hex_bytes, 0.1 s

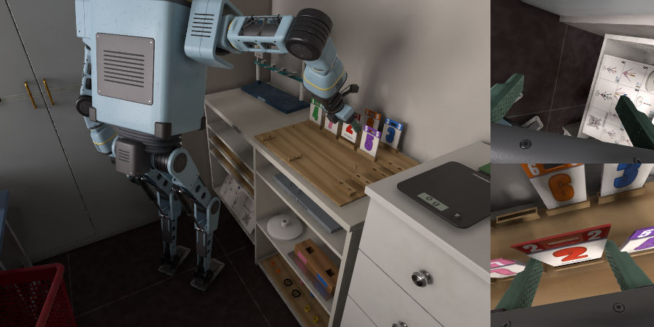R 376 556 1104, 56 76 31, 49 0 -87, 74. L -533 994 1411, 45 80 39, 72 -58 37, 110. Base. Camera 1435, -1 55 84, 100 3 0

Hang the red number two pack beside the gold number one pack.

8008008008008008006AA800800800800800800000800800800
